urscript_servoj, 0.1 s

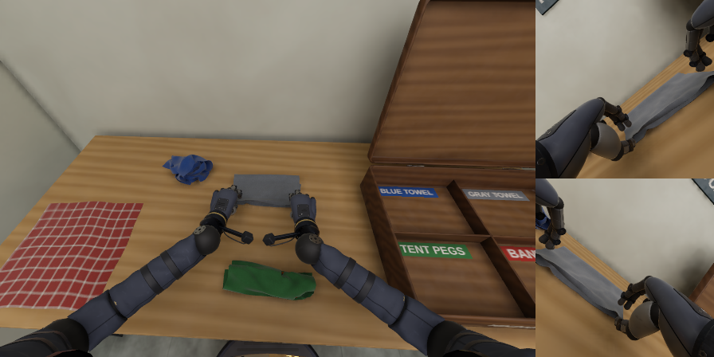R joints 11 23 -51 103 -41 -55 73, 533 -90 42, 54 -2 -84, 84 1 54, 20, tips 15 29 124, 24 64 125, 6 64 125, -10 40 66, -21 39 59. L joints 12 29 -47 101 -32 -40 67, 552 109 42, 54 -9 -84, -82 16 -55, 20, tips 15 -29 125, 23 -64 126, 6 -65 125, -10 -41 66, -22 -39 59. Torso joints 764. Base. Head 0 50. Camera 126 0 671, 64 0 -77, 0 -100 0
servoj([0.1942, 0.4098, -0.8941, 1.7898, -0.7139, -0.9613, 1.2658]) # right
rq_move(202) # right
set_thumb([0.015, 0.029, 0.124]) # right
set_index([0.024, 0.064, 0.125]) # right
set_middle([0.006, 0.064, 0.125]) # right
set_ring([-0.010, 0.040, 0.066]) # right
set_little([-0.021, 0.039, 0.059]) # right
servoj([0.2060, 0.5132, -0.8230, 1.7697, -0.5664, -0.6908, 1.1757]) # left
rq_move(201) # left
set_thumb([0.015, -0.029, 0.125]) # left
set_index([0.023, -0.064, 0.126]) # left
set_middle([0.006, -0.065, 0.125]) # left
set_ring([-0.010, -0.041, 0.066]) # left
set_little([-0.022, -0.039, 0.059]) # left
set_torso([0.764])
set_base([0.000, 0.000, 0.0000])
set_head([0.0005, 0.8724])

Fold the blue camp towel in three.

servoj([0.1935, 0.4203, -0.8934, 1.8506, -0.6846, -1.0025, 1.2250]) # right
rq_move(201) # right
set_middle([0.006, 0.065, 0.126]) # right
set_little([-0.022, 0.040, 0.059]) # right
servoj([0.2080, 0.5391, -0.8288, 1.8361, -0.5272, -0.7365, 1.1471]) # left
set_ring([-0.010, -0.041, 0.065]) # left
set_little([-0.021, -0.039, 0.059]) # left
set_head([0.0004, 0.8752])
